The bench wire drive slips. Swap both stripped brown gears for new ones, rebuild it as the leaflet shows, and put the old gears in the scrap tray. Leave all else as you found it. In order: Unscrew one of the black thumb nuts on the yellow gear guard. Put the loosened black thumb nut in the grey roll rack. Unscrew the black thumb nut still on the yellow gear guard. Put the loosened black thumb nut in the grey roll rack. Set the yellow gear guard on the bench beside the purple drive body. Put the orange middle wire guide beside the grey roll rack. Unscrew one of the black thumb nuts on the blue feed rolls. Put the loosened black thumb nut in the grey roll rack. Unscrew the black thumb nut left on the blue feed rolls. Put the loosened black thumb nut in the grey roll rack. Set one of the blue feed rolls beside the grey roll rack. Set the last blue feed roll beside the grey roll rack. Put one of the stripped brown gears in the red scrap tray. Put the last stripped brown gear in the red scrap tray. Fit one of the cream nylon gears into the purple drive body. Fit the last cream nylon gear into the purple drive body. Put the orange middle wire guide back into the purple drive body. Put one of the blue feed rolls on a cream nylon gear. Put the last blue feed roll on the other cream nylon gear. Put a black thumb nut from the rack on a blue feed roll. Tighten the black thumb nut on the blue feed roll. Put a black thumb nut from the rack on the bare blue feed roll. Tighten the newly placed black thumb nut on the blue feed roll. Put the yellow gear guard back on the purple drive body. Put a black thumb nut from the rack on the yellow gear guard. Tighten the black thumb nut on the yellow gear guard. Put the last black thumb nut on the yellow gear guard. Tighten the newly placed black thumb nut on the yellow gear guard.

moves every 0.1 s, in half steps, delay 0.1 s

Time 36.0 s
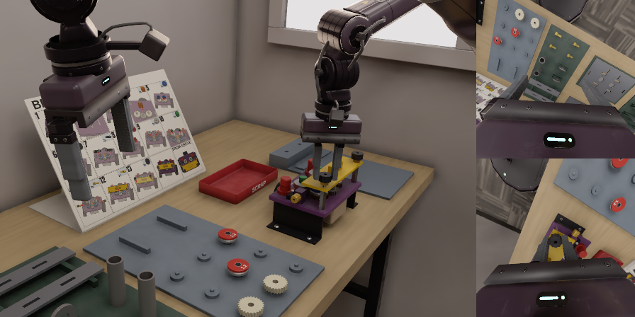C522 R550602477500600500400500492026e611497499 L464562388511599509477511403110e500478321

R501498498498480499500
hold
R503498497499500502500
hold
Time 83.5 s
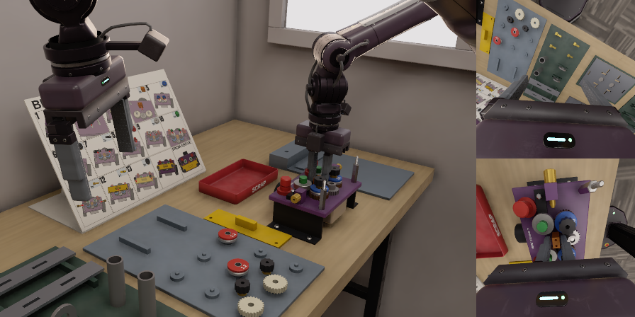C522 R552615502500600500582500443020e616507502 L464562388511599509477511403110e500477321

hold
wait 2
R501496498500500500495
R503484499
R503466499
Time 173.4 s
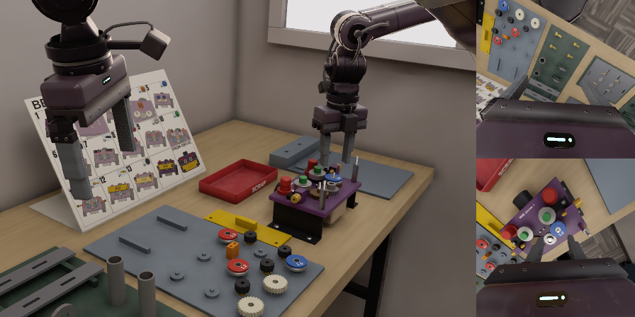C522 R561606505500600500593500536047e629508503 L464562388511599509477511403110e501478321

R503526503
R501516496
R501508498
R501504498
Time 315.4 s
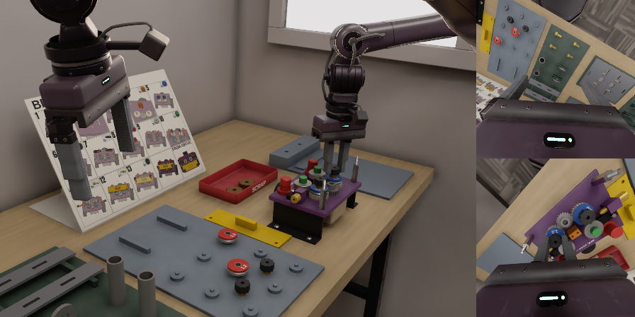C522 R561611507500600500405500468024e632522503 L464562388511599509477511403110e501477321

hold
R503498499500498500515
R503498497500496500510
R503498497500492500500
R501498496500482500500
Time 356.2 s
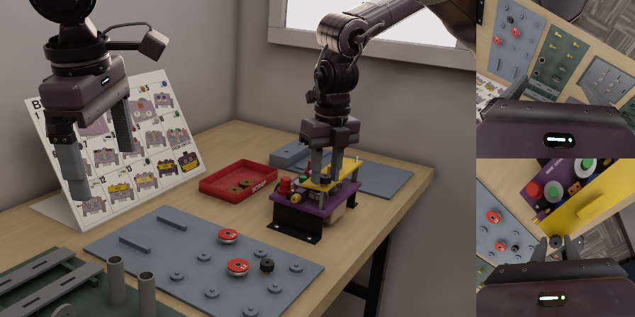C522 R550603477500600500582500558034e612499500 L464562388511599509477511403110e501477321

R503498499502390501500
R503498499499390502500e498504499
R503498499499390502500
R504500500500390500500e497506501
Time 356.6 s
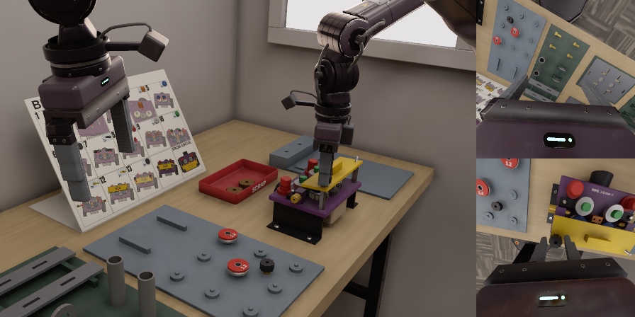C522 R550603477500600500510500599034e611497500 L464562388511599509477512403110e501477321

R503498499500388500500
R500500500500388500500
R500500500500388500500e494506500
R503498499500390500500
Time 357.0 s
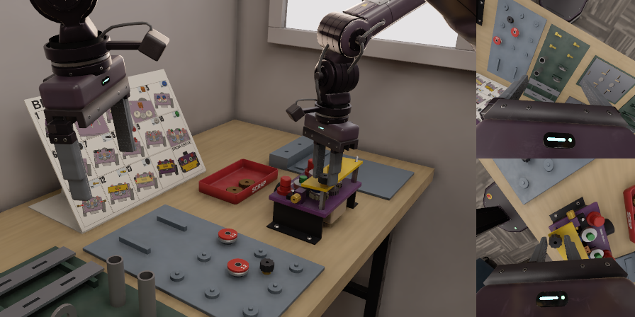C522 R550603477500600500439500579034e611496499 L464562388511599509477511403110e500477321

R503500499500390500500
R502500501500388500500
R502500501500398500500
R501498498500438500500
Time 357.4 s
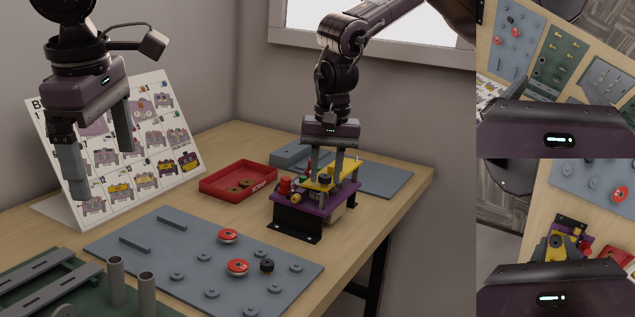C522 R550604477500600500400500507034e610496499 L464562388511599509477511403110e500477321

R503498497500478500500
R503498499
hold
R502500501500502500486
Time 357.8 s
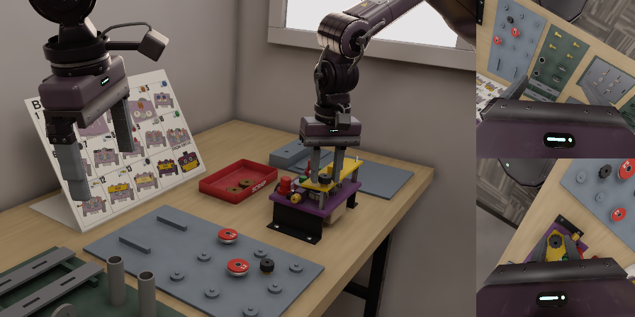C522 R550603477500600500401500488034e610494498 L464562388511599509477511403110e500477321

R503498499
R503496497500504500500
R503498499500508500500
R503498499500518500500
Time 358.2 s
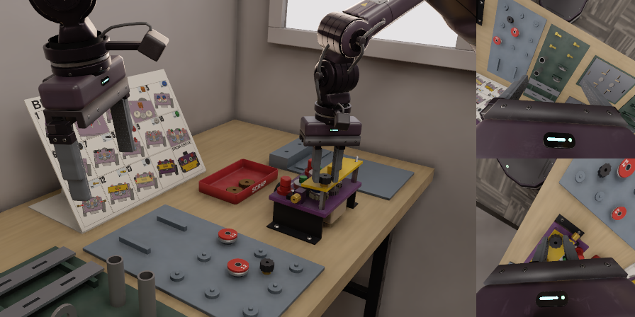C522 R550603477500600500400500490026e610494498 L464562388511599509477511403110e500477321

R502498501500556500500
R502500501500592500500
R502500501500608500500
R502500501500612500500e501516503
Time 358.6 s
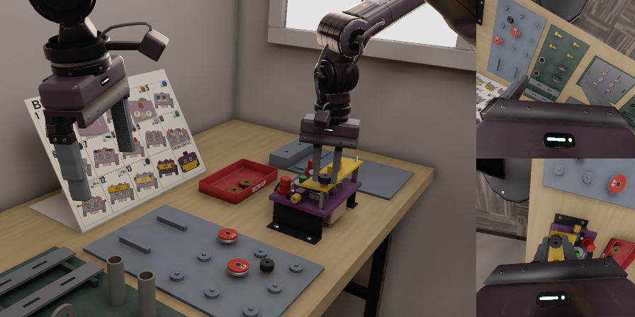C522 R550603477500600500413500550026e611498500 L464562388511599509477512403110e500477321

R502500501500612500500
R502500501500610500500
R502500501500610500500
R502500501500612500500
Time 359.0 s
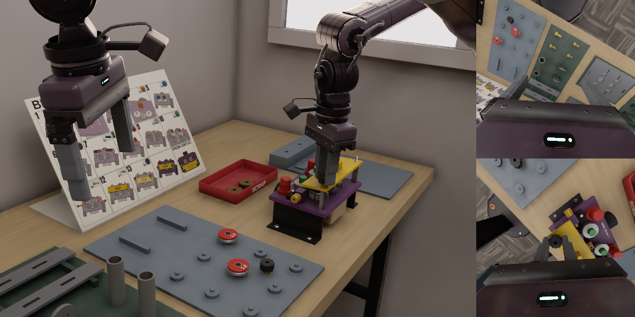C522 R550603477500600500471500596026e612501500 L464562388511599509477512403110e501477321

R502500501500612500500e497514501
R502500501500612500500
R500500500500612500500
R500502500500610500500
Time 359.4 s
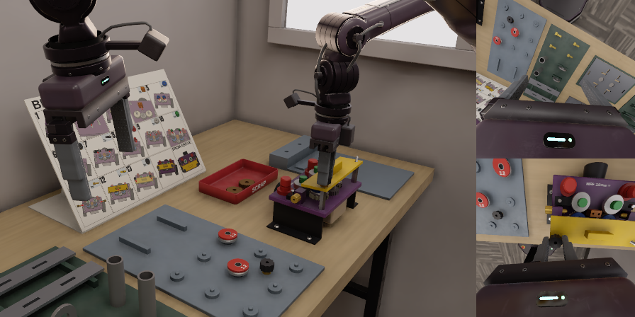C522 R550603477500600500554500584026e614505501 L464562388511599509477512403110e501477321

R502502501500610500500e499512502
R503500499500612500500
R502500501500612500500
R502500501500610500500
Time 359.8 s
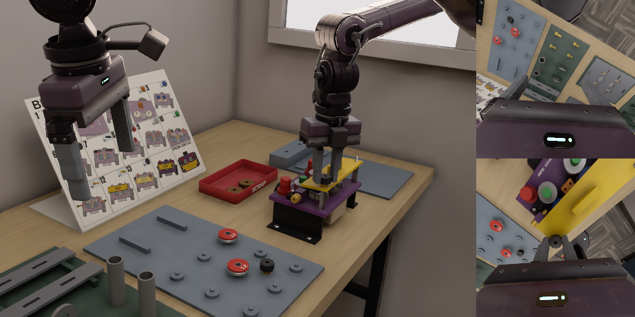C522 R550603477500600500599500514026e615508502 L464562388511599509477511403110e500476322

R502500501500612500500e492498499 Le501500509
R502500501500612500500
R502500501500610500500e494504500 Le501500509
R504500501500610500500e494500500 Le501500509
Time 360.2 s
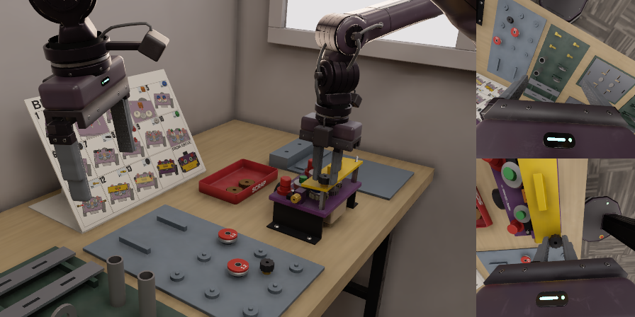C522 R550603477500600500568500427026e615510502 L464562388511599509477512403110e501476322

R504502501500612500500e492494499 Le497508507
R504502501500612500500
R504502501500610500500e494508498
R504502501500610500500e494494500
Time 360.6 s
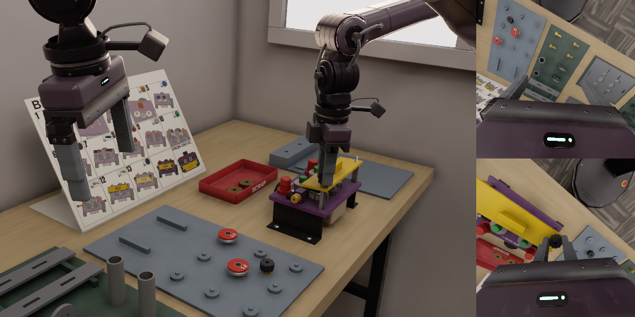C522 R550603477500600500500500400026e615510502 L464562388511599509477512403110e501477322

R504502501500612500500
R502502501500604500500e496506499
R502502501500564500500
R502502501500522500500
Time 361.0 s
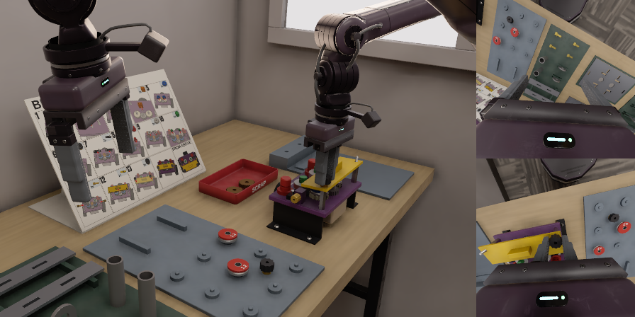C522 R550604477500600500429500429026e615510502 L464562388511599509477512403110e500477322

hold
hold
R502500501500500500500
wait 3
R502500501500496500514
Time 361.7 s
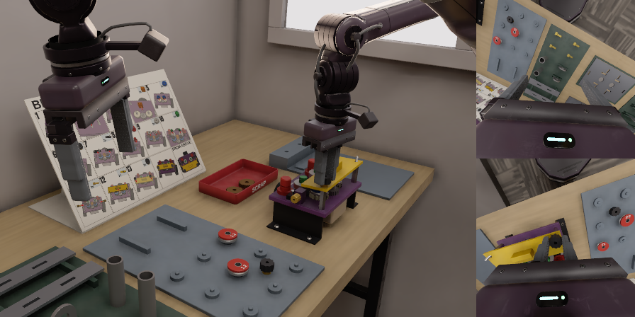C522 R550604477500600500426500433026e615510502 L464562388511599509477511403110e501477322

R504500501500494500508
R504502501500490500500
R503502499500480500500
R503498497500444500500
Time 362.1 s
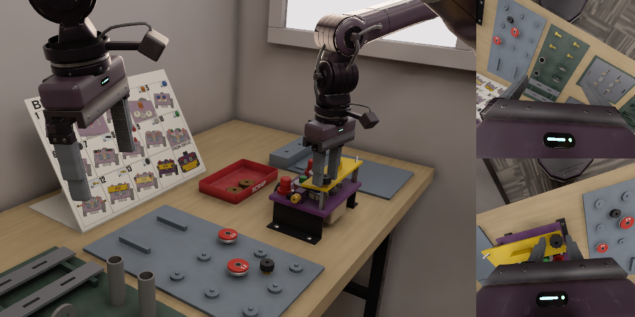C522 R550604478500600500430500429034e615510502 L464562388511599509477511403110e501477322

R503496497500406500500
R503498499500392500500e491484496
R501500498500390500500
R500498500500388500500
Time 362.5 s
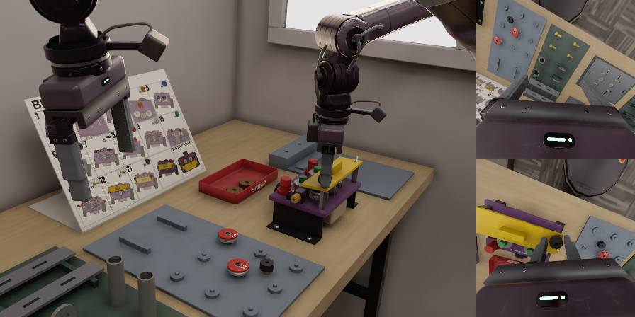C522 R550604477500600501492501400034e615508502 L464562388511599509477511403110e501477321

R500498500500388500500e492484499
R502500501500390500500
R503500499500388500500e489482496
R503500497500388500500
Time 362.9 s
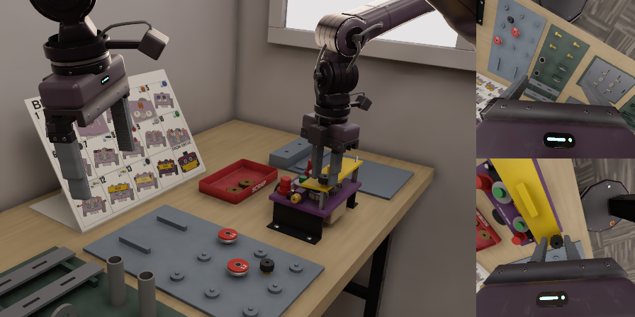C522 R550604478500600500570500429034e614505501 L464562388511599509477511403110e501476321

R501496498500390500500
R503498499500390500500e489484496
R502498501500388500500
R502498501500388500500e486476492
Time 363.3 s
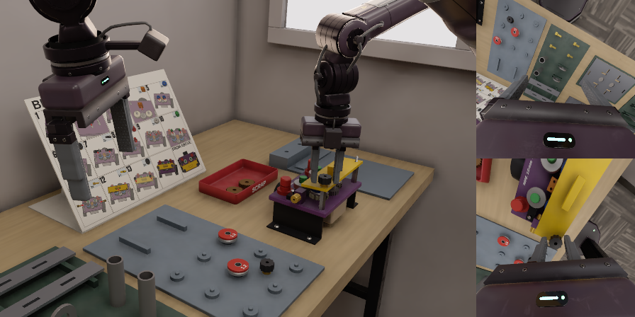C522 R550604477500600500600500507034e612501500 L464562388511599509477511403110e501477321

R504498500500390500500
R503498499499390502500e498500499
R503498497499388502500
R504500500500388500500e496504500
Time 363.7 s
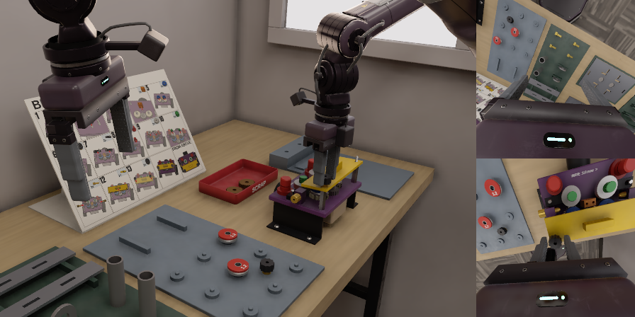C522 R550604477500600500559500580034e611498500 L464562388511599509477512403110e501477321

R503500499500390500500
R503500499500390500500
R503498499500390500500e497508501
R503498497500388500500
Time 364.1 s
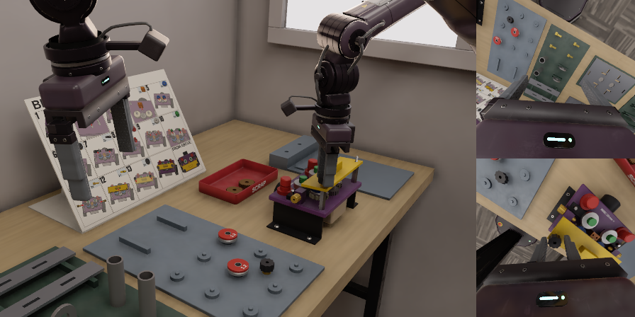C522 R550604477500600500468500595034e611498500 L464562388511599509477511403110e501477321

R503498499500388500500
R502498501500390500500e494500498
R503500499499390502500
R503500499500388500500
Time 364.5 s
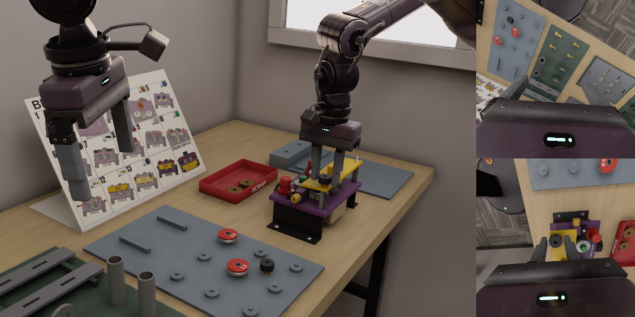C522 R550604477500600500412500547034e611498499 L464562388511599509477511403110e501477321

R500498500500396500500
R501498498500438500500
R503498499500480500500
hold
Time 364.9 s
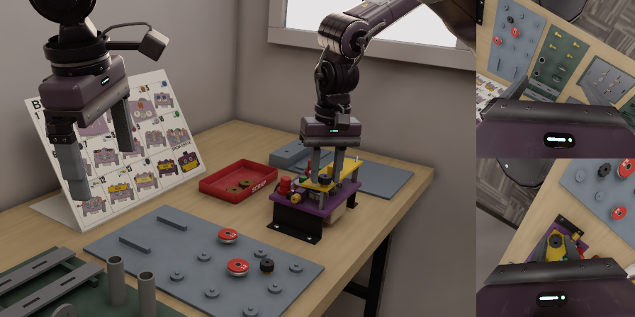C522 R550604477500600500401500489034e610495499 L464562388511599509477511403110e501477321

R503500499500500500500
R503500499500500500486
R503498499500502500500
R503498499500504500500
R503498499500508500500
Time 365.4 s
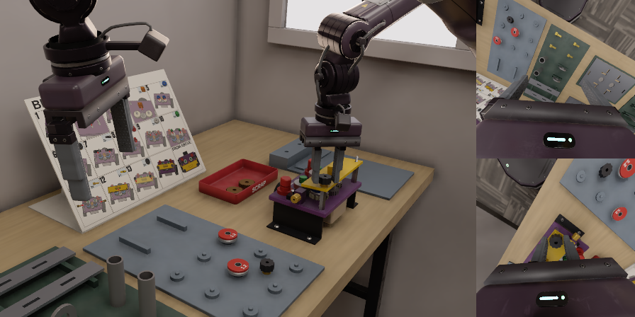C522 R550604477500600500401500489025e610495499 L464562388511599509477511403110e501477321

R504498501500518500500
R504498501500556500500
R504500501500594500500
R504500501500608500500
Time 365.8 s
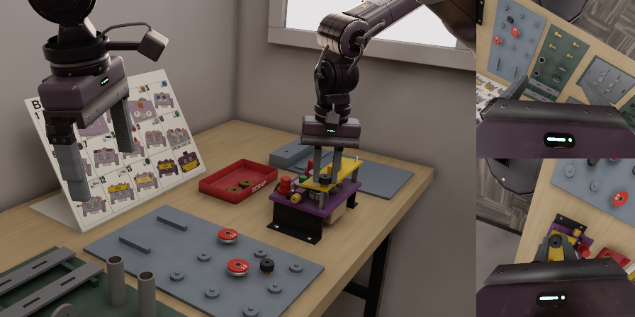C522 R550604477500600500405500531025e611498500 L464562388511599509477512403110e501477321

R502500501500610500500e500518504
R502500501500612500500
R502500501500612500500
R502500501500610500500e501516503
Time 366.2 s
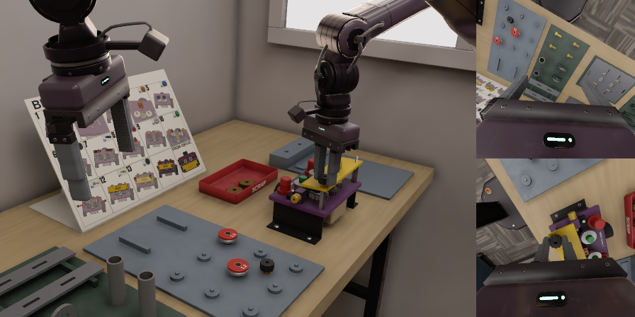C522 R550604477500600500451500587025e612501500 L464562388511599509477512403110e501477321

R502500501500610500500
R502500501500612500500
R502500501500612500500
R502500501502612501500e501512503
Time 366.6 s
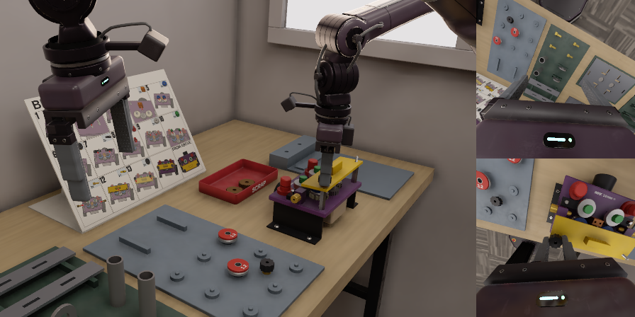C522 R550604477500600499534500594025e614505501 L464562388511599509477512403110e501477322

R501500503502612501500
R501500503500610500500
R502500501500610500500
R502500501500612500500e498512499
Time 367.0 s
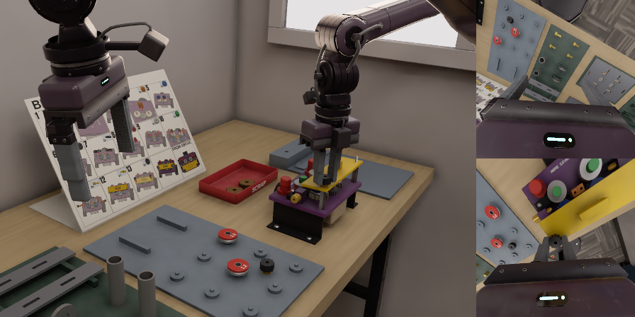C522 R550604477500600500593500536024e615509502 L464562388511599509477512403110e500476322

R504500501500612500500e496500499
R504500501500610500500e493496497
R504500501500612500500
R504500501500612500500e494504498
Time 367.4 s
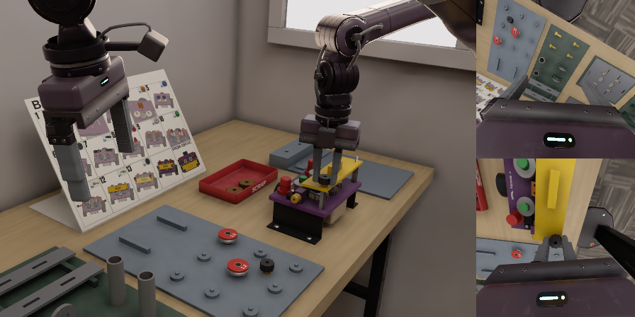C522 R550604477500600500588500452024e615509502 L464562388511599509477512403110e501477321

R504498501500610500500e489492496
R504500501500610500500
R504500500500612500500e494506500
R504498500500612500500
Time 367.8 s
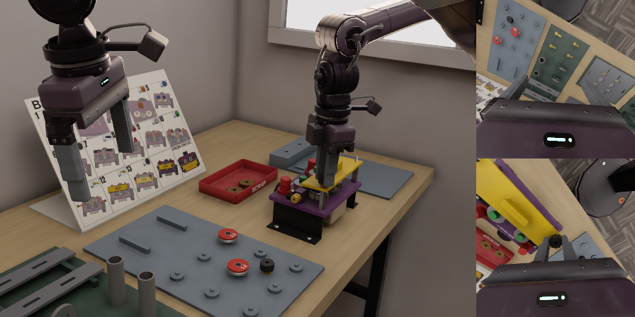C522 R550604477500600500521500402024e615510502 L464562388511599509477511403110e501478321

R503498499500610500500
R503498499500610500500
R504498500500604500500e492490499 Le501500509
R504498500500564500500
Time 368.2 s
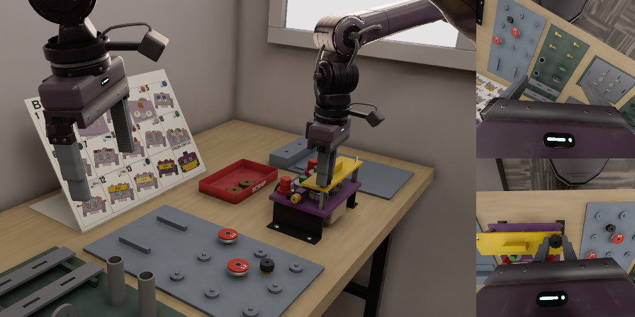C522 R550604477500600500440500420024e616513502 L464562388511599509477511403110e500476321

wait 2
R503498499500500500500
hold
R503498499500500500514
R504498500500498500510
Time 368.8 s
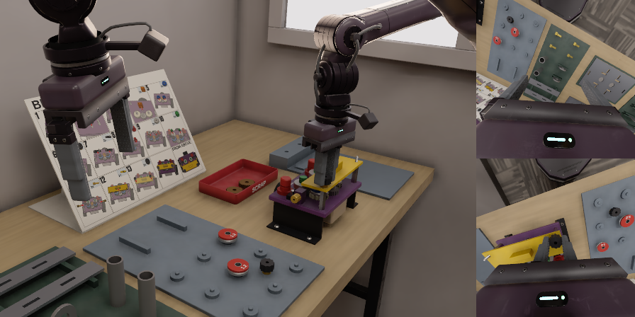C522 R550604477500600500426500432024e615511502 L464562388511599509477511403110e501476322

R504498500500496500500
R504498500500492500500
R503500499500482500500
R500500500500446500500
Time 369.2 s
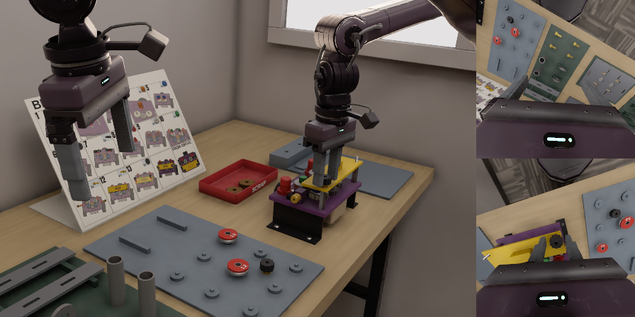C522 R550604477500600500429500430038e615511502 L464562388511599509477511403110e501476322

R498500499500412500500e492488499
R501500498500398500500
R503498499500394500500
R504498500500392500500e493484497
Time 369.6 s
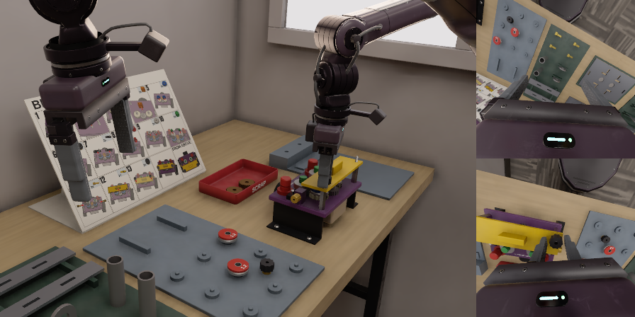C522 R550604477500600500479500402034e614509502 L464562388511599509477511403110e501477322

R504500500500394500500
R501500498500394500500
R501500498500394500500e487482495
R503498499500394500500
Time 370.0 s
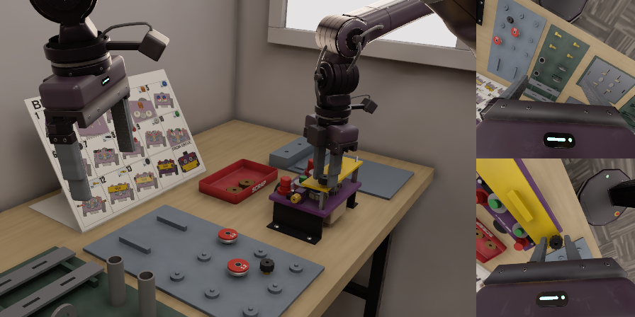C522 R550604477500600500558500418034e614506501 L464562388511599509477511403110e501477322

R503496499500394500500
R503498499500394500500
R503500499500394500500e487480495
R503500499500394500500
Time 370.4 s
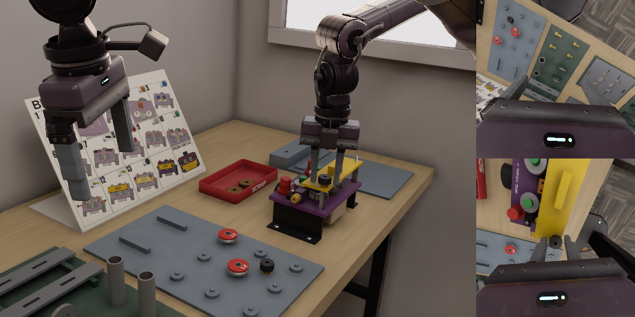C522 R550604477500600500599500487034e613502501 L464562388511599509477511403110e501477322

R501498498499394502500
R502498501499394502500
R502498501500394500500e493496497
R503500499500394500500
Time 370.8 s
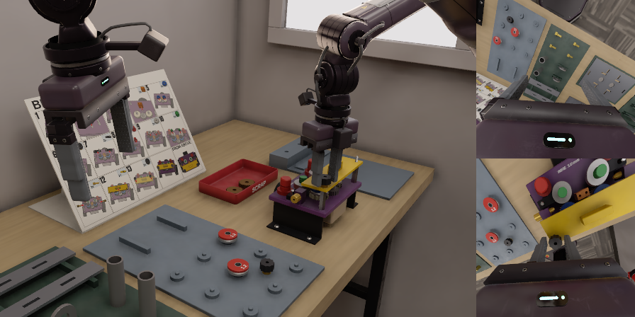C522 R550604477500600500577500564034e611498500 L464562388511599509477511403110e501477322

R503500499500400500500e496502500
R502498501500438500500
hold
hold
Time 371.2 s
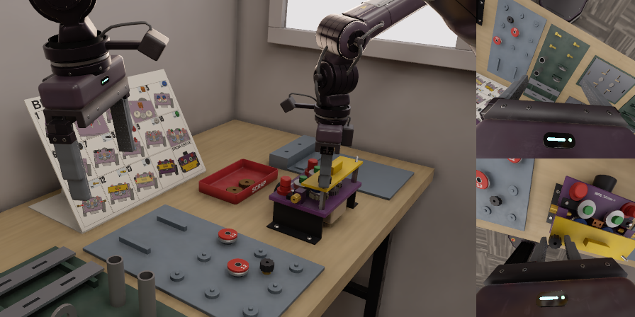C522 R550604477501600500520500598034e611498500 L464562388511599509477511403110e501476322

hold
R501498498500502500486
R501498498500504500500
R503498499500508500500
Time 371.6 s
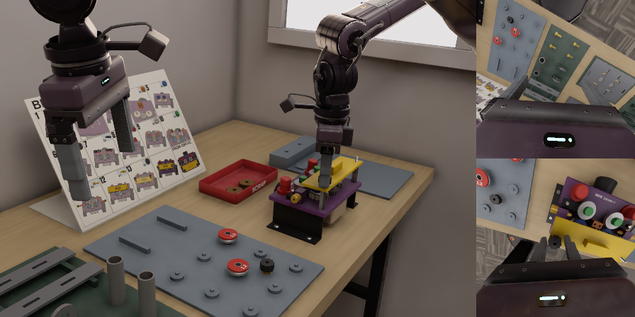C522 R550604477501600500520500598034e611498500 L464562388511599509477511403110e501476322

R504498500501518503500
R504498501502550501500
R504498501500582500500
R504498500500596500500
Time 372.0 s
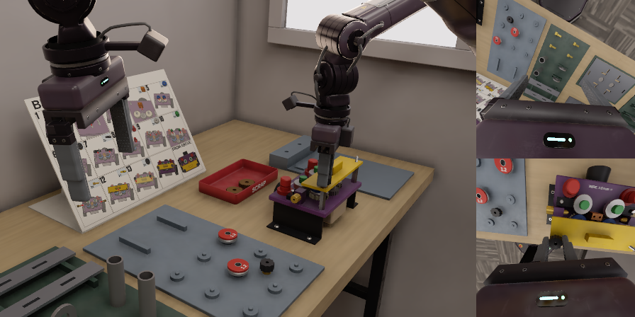C522 R550604477500600500547500588026e612499500 L464562388511599509477512403110e501476322

R504498500500598500500e499514502
R504500500500598500500
R503500499500598500500
R503500499500598500500e499512502
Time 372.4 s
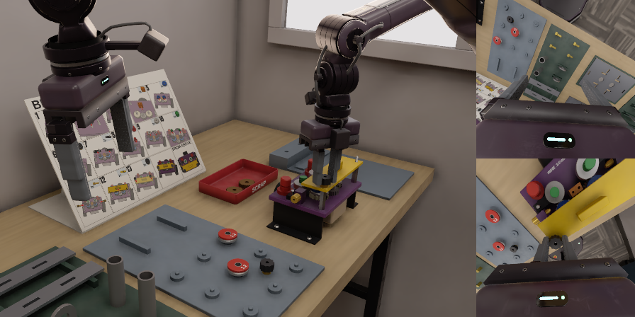C522 R550604477500600500595500532026e613503501 L464562388511599509477512403110e501476321

R503498499500598500500
R503498499500598500500
R503498499500594500500
R503498499500572500500
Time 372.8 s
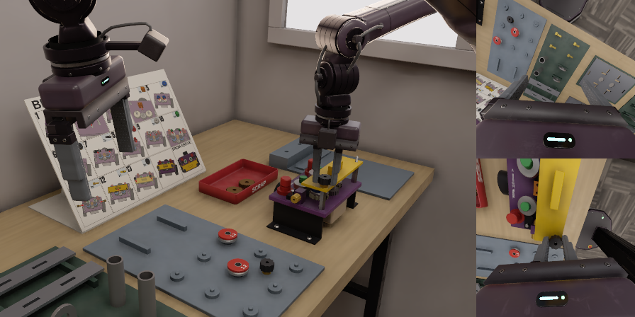C522 R550604477500600500591500459026e614506502 L464562388511599509477511403110e501476322

R503498499500546500500
R503498499500528500500e494498498
R503498499500498500500
hold
